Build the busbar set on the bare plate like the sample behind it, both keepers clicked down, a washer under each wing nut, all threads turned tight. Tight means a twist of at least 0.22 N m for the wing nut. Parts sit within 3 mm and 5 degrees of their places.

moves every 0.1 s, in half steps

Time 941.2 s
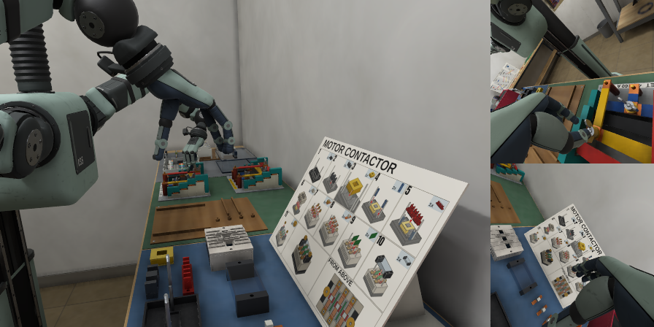C514 R482521369500600500589500546081t513490603i518589604m503590605r489590602e425494309 L448574549499600499536502593007t517474604i513445605m505464555r492466550e428487534

L498484499t496503500m500498505
Lm500500504r500500504
L498498499t498501500m500500504r500500503
hold
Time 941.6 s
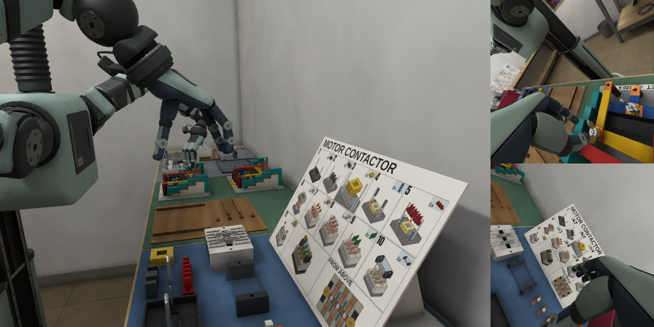C514 R482521369500600500589500546081t513490603i518589604m503590605r489590602e425494309 L448573549499600498536502593009t514476604i513445605m506464561r492466555e427485534

Lt499501500
hold
hold
hold
L499498497
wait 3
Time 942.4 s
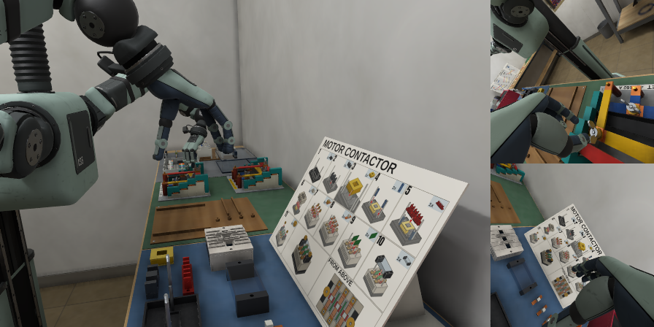C514 R482521369500600500589500546081t513490603i518589604m503590605r489590602e425494309 L449573549499600498536502593010t513477604i513445605m506464562r492466555e428485534

L492486498500482500500t500503500i500497500
L484472497500462500500t500507500i500493500
L469462494501444498500t500510500i500490500
L456458490500432500500t500512500i500489500
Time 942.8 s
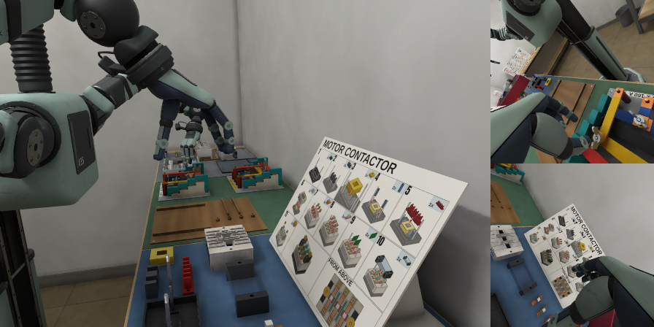C514 R482521369500600500589500546081t513490603i518589604m503590605r489590602e425494309 L446568548499600499512501599018t513482604i513439605m506463562r492466555e421479534

L446460488500424500500t500512500i500489500
L442464488500422500500t500512500i500489500
L440468487500422500500t500512500i500488500
L438470486499422502500t500512500i500488500e463452465
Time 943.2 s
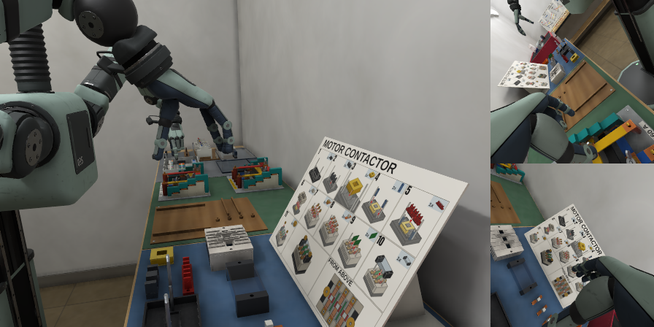C514 R482521369500600500589500546081t513490603i518589604m503590605r489590602e425494309 L434560546500600499456501590039t513496604i513425606m506463562r492466555e408466529

L438470486499422502500t500512500i500489499e488462459
L440470487500422500500t500511499i500490498e500468458
L439470489502422501500e498470457
L437470488501424503500e487466456
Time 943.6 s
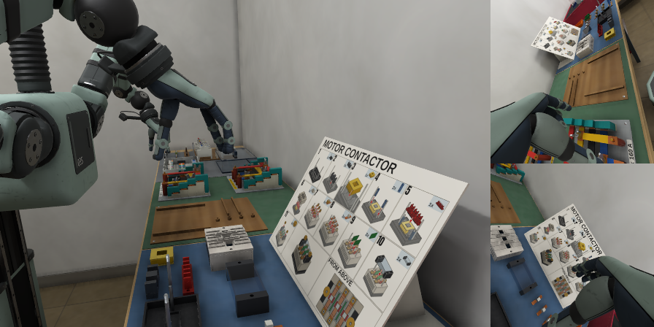C514 R482521369500600500589500546081t513490603i518589604m503590605r489590602e425494309 L421554543500600499414500551059t513509604i513412604m506463562r492466555e406458520

L437472488502424501500e478466452
L439474489500426500500e489474457
L445480498499436502500e507490472
L453486506501446503500e508494484
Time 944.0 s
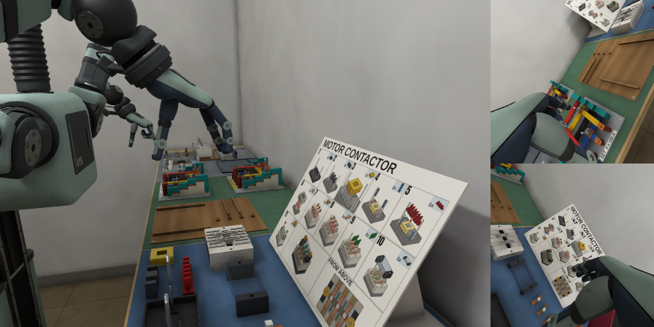C514 R482521369500600500589500546081t513490603i518589604m503590605r489590602e425494309 L409549542500600499400500499061t513510603i513411604m506463562r492466555e404453512

L465496499501462503500e502494487
L474504485500478500500e504498495
L485506486500490500500
hold
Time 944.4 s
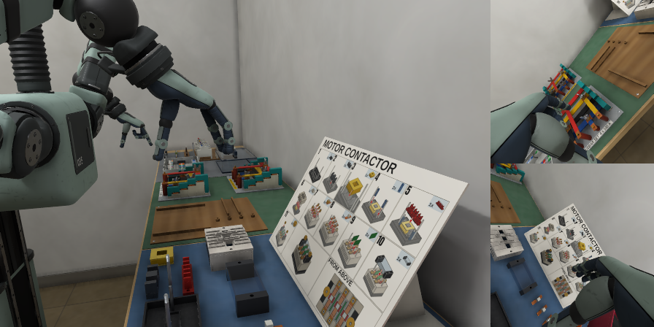C514 R482522369500600500589500546081t513490603i518589604m503590605r489590602e425494309 L403549540499600500402499479061t513510603i513411604m506463562r492466555e405452511

hold
hold
hold
hold
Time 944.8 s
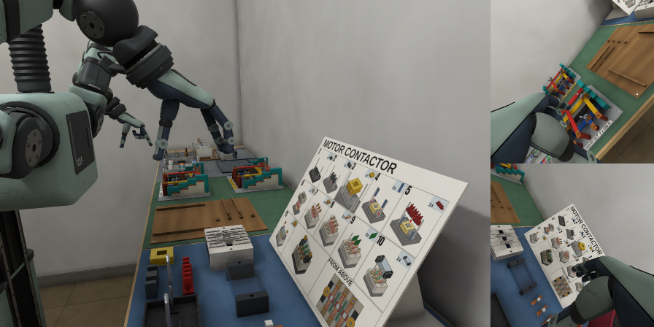C514 R482521369500600500589500546081t513490603i518589604m503590605r489590602e425494309 L403549540499600500402499479061t513510603i513411604m506463562r492466555e405453510

L497500501
hold
hold
hold
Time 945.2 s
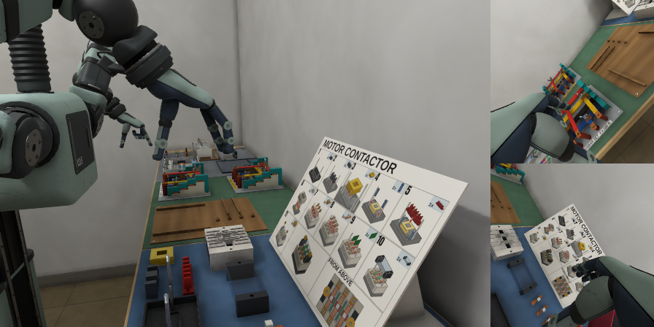C514 R482521369500600500589500546081t513490603i518589604m503590605r489590602e425494309 L403549540499600500402499480061t513510603i513411604m506463562r492466555e405453511

hold
hold
hold
hold
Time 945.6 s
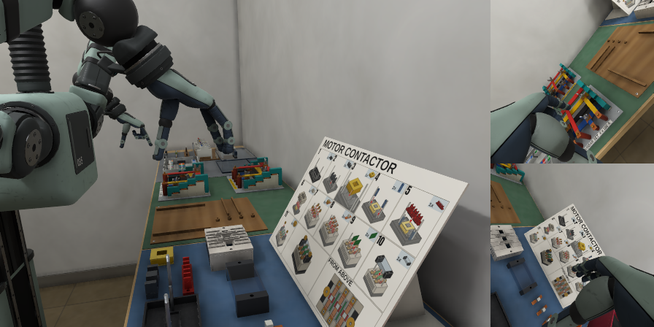C514 R482521369500600500589500546081t513490603i518589604m503590605r489590602e425494309 L403549540499600500402499480061t513510603i513411604m506463562r492466555e405453511

done
